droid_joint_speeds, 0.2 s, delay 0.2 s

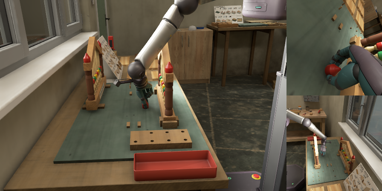R joints 22 111 39 43 84 -71 -57, 549 -162 30, -24 0 -97, -1 -100 0, 24, tips 15 27 124, 24 66 125, 6 65 125, -10 40 64, -22 39 58. Torso joints 926. Base. Camera 583 987 510, -2 -94 -35, -100 3 -3

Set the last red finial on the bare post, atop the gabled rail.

[0.09, -0.20, -0.01, 0.28, 0.00, -0.07, 0.07, 0.92, 0.000, 0.000, 0.000, 0.000, -0.005, -0.002, 0.000, 0.000, 0.000, 0.000, 0.000, -0.005, -0.002, 0.000, -0.009, 0.000, 0.000, 0.000, 0.00]
